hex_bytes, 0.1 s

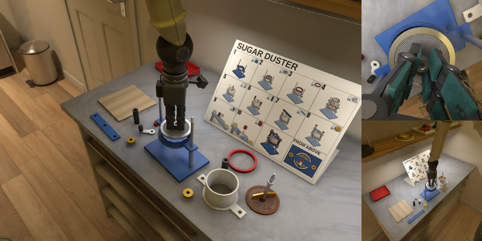R -14 534 616, 0 100 0, -9 0 -100, 13. Base. Camera 680, 0 65 76, 100 0 0

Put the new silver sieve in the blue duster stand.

7F3801826800800800EDC800800800
